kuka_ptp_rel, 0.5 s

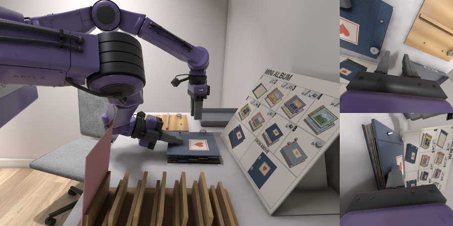R joints 85 -6 55 88 -13 105 3, 543 65 42, 93 -8 -37, 37 -3 93, 0. L joints 111 -3 5 51 15 -71 22, 654 191 81, 0 0 -100, 9 100 0, 36. Torso joints 736. Base. Camera 342 -581 348, 25 92 -30, 97 -26 0

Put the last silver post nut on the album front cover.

R: PTP_REL {A1 -0.05, A2 -0.01, A3 -0.03, A4 -0.05, A5 -0.02, A6 -0.02, A7 0.03}
L: PTP_REL {A1 2.03, A2 2.75, A3 -5.57, A4 3.59, A5 3.93, A6 2.38, A7 8.48}
